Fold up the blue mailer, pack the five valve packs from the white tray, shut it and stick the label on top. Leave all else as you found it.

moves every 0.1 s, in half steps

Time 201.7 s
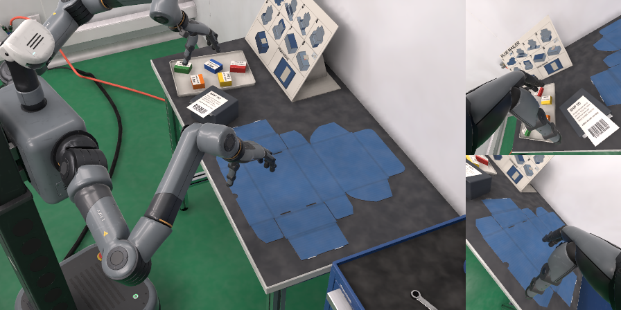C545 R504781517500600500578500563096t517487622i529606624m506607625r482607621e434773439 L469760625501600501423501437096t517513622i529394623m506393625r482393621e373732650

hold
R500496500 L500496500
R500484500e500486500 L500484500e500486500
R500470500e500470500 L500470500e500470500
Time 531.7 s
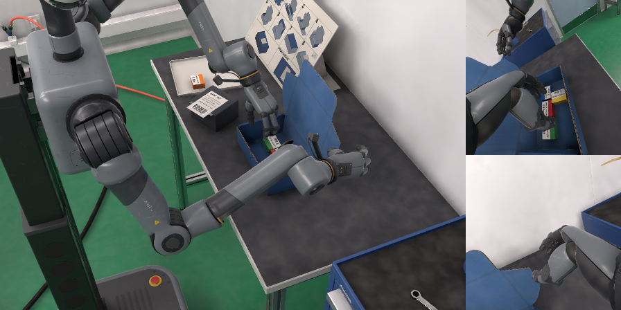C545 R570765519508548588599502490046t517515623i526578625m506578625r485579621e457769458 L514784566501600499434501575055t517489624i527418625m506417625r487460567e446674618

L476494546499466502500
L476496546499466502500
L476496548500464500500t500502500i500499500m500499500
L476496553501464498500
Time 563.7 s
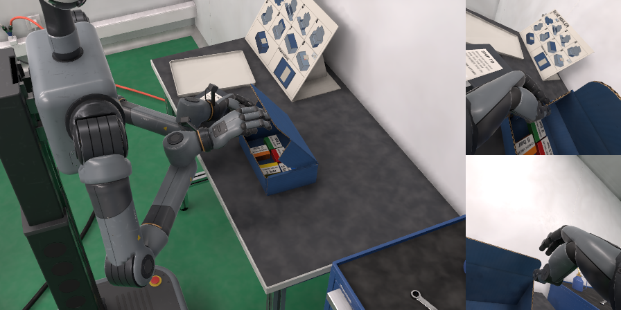C545 R512753535582543537549413492043t517517623i526577625m506577624r485577621e438767433 L511785585595531491500473404003t517465624i524447625m506445625r486457556e383772592

R516482522474494480500
R518482522474494480500
R515486519479496485500e535492502
R511492514485496490500e527494500
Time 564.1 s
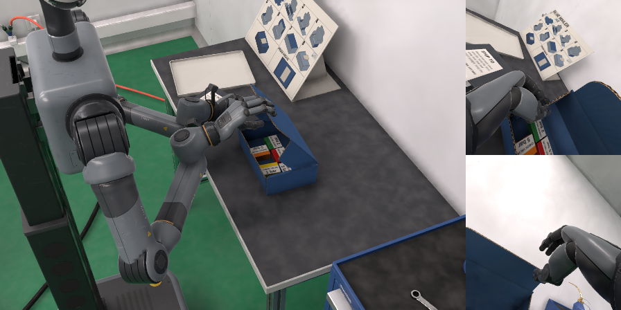C545 R515749539586538533537408510043t517517623i526577625m506577624r485577621e446766434 L511785585595532491500473404003t517465624i524447625m506445625r486457556e383771592

R505496507492498494500 Lt500490498
hold
hold
hold
R508510502r500499500
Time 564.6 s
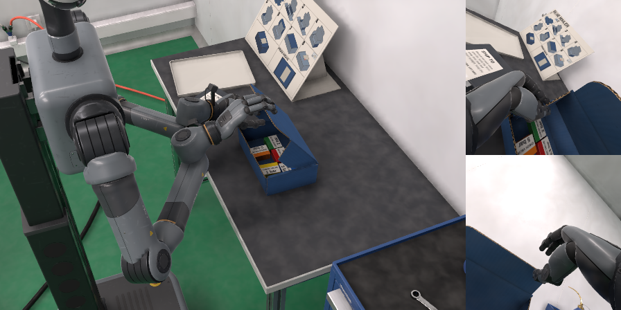C545 R516748540587537532535407512043t517517623i526577625m506577624r485577621e447766434 L511785585595532491500473404003t517465624i524447625m506445625r486457556e383772592

R516520504t500503500i500497500m500498500r500497500
R521530506i500498500m500499500
R522538509t501509499i500495499m500498500r500497500
R520532510t501500500i500499500m500501500
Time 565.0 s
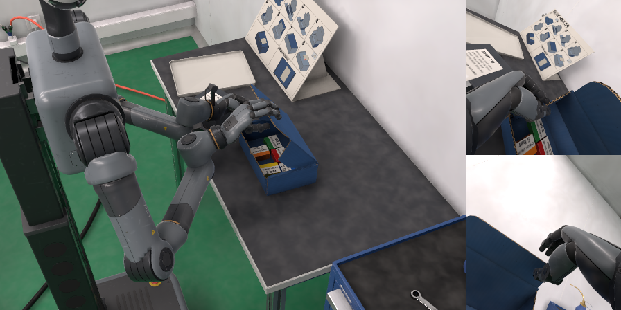C545 R519755541587537532535407512037t517521623i526574625m506575624r485574621e449766435 L511785585594532491500473404003t517465624i524447625m506445625r486457556e383772592

R516522508t500505500i500496500m500498500
R509512505t500498500i500500501
Rt500503500i500498500m500499500
Rt500498500i500501500m500499500
Rt500501501i500496500m500498501r500497500
